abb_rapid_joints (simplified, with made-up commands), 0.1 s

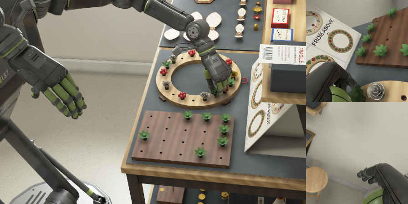R joints 106 45 -51 102 -101 115 -131, 446 -228 499, 0 0 -100, 100 0 0, 96, tips 15 -12 123, 21 106 124, 4 106 125, -13 107 122, -28 104 102. L joints 59 56 -72 67 100 -40 -34, 580 372 46, 4 -3 -100, -85 52 -5, 4, tips 16 -33 124, 16 -60 125, 6 -45 63, -10 -43 56, -22 -42 51. Torso joints 451. Base. Camera 1036 -837 1217, -37 63 -68, 90 43 -9
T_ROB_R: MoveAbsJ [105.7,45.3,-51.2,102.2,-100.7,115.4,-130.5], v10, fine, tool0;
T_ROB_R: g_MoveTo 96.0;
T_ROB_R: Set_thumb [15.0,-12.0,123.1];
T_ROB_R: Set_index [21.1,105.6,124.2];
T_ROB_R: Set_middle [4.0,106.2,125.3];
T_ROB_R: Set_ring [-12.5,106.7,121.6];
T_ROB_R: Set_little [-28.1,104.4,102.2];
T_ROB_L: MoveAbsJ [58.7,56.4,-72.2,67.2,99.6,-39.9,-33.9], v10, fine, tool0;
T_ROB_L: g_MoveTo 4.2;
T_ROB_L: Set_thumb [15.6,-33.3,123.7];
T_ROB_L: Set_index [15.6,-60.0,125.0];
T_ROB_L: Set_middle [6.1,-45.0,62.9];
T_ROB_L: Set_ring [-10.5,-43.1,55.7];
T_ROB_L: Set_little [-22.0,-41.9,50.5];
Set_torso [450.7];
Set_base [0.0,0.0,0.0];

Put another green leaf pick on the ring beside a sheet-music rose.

T_ROB_L: MoveAbsJ [58.6,56.3,-72.1,67.1,99.6,-39.8,-34.0], v20, fine, tool0;
T_ROB_L: g_MoveTo 0.0;
T_ROB_L: Set_thumb [16.2,-42.3,121.2];
T_ROB_L: Set_index [16.8,-51.2,122.2];
T_ROB_L: Set_middle [6.0,-45.0,62.8];
T_ROB_L: Set_ring [-10.7,-43.4,55.5];
T_ROB_L: Set_little [-21.6,-41.9,50.5];
Set_base [0.1,0.0,0.0];
